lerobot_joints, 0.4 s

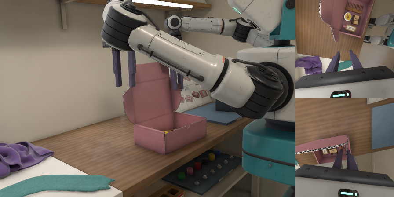R joints 121 17 -105 71 123 -98 74, 491 -90 200, -8 1 -100, -38 -93 2, 17. L joints 123 33 -97 76 115 -107 -26, 491 204 256, 0 0 -100, -95 -32 0, 39. Torso joints 306. Base. Camera -168 806 380, 67 -72 -20, -74 -67 -4
{"right_j1.pos": 120.6, "right_j2.pos": 16.9, "right_j3.pos": -104.6, "right_j4.pos": 70.6, "right_j5.pos": 123.2, "right_j6.pos": -98.0, "right_j7.pos": 74.0, "right_grip.pos": 13, "left_j1.pos": 123.2, "left_j2.pos": 33.0, "left_j3.pos": -97.0, "left_j4.pos": 76.3, "left_j5.pos": 114.6, "left_j6.pos": -107.2, "left_j7.pos": -26.1, "left_grip.pos": 31, "t1.pos": 306.1, "forward.pos": 0.0, "left.pos": 0.0, "turn_left.pos": 0.0}

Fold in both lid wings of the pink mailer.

{"right_j1.pos": 120.7, "right_j2.pos": 17.3, "right_j3.pos": -103.5, "right_j4.pos": 70.4, "right_j5.pos": 122.6, "right_j6.pos": -99.5, "right_j7.pos": 69.6, "right_grip.pos": 17, "left_j1.pos": 123.2, "left_j2.pos": 33.0, "left_j3.pos": -97.0, "left_j4.pos": 76.4, "left_j5.pos": 114.6, "left_j6.pos": -107.2, "left_j7.pos": -26.1, "left_grip.pos": 31, "t1.pos": 306.2, "forward.pos": 0.1, "left.pos": 0.0, "turn_left.pos": 0.0}
